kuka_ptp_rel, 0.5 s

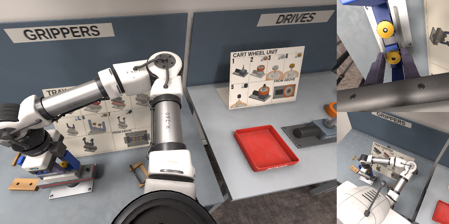R joints 9 103 -89 123 -78 84 19, 481 322 142, 1 0 -100, 100 7 1, 30. Torso joints 683. Base. Camera 249 -6 624, 67 -5 -74, -7 -100 0

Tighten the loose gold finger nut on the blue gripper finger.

PTP_REL {A1 -0.20, A2 -3.65, A3 1.90, A4 -0.25, A5 -1.89, A6 3.72, A7 -44.14}
GRIP(21.7)
